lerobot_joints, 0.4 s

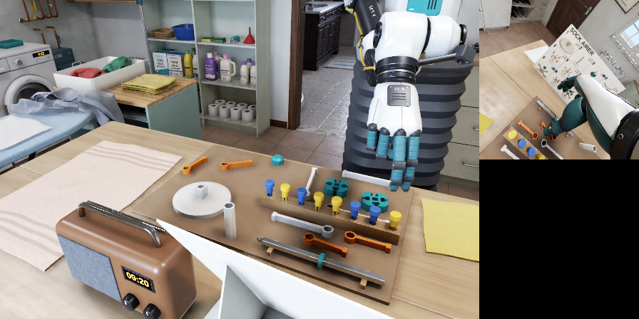R joints 49 -14 69 -14 -82 6, 661 -112 235, 0 1 -100, 100 -1 0, 91, tips 15 -7 124, 24 97 126, 6 100 125, -10 40 66, -21 39 60. Torso joints 463. Base. Camera 1229 -232 553, -84 -23 -49, -24 97 -4
{"j1.pos": 49.1, "j2.pos": -14.3, "j3.pos": 69.2, "j4.pos": -13.8, "j5.pos": -81.7, "j6.pos": 5.9, "grip.pos": 94, "thumb_x.pos": 15.2, "thumb_y.pos": -6.9, "thumb_z.pos": 124.2, "index_x.pos": 23.7, "index_y.pos": 97.0, "index_z.pos": 125.7, "middle_x.pos": 5.9, "middle_y.pos": 100.3, "middle_z.pos": 125.4, "ring_x.pos": -9.9, "ring_y.pos": 40.0, "ring_z.pos": 66.3, "little_x.pos": -21.1, "little_y.pos": 39.1, "little_z.pos": 59.9, "t1.pos": 463.3, "forward.pos": 0.0, "left.pos": 0.0, "turn_left.pos": 0.0}

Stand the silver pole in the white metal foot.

{"j1.pos": 42.8, "j2.pos": -4.0, "j3.pos": 68.8, "j4.pos": 0.5, "j5.pos": -70.9, "j6.pos": 11.4, "grip.pos": 55, "thumb_x.pos": 15.1, "thumb_y.pos": 13.5, "thumb_z.pos": 124.4, "index_x.pos": 23.7, "index_y.pos": 77.3, "index_z.pos": 125.4, "middle_x.pos": 5.9, "middle_y.pos": 81.0, "middle_z.pos": 125.3, "ring_x.pos": -10.0, "ring_y.pos": 40.3, "ring_z.pos": 66.2, "little_x.pos": -21.4, "little_y.pos": 39.2, "little_z.pos": 60.1, "t1.pos": 463.2, "forward.pos": 0.1, "left.pos": 0.1, "turn_left.pos": 0.0}
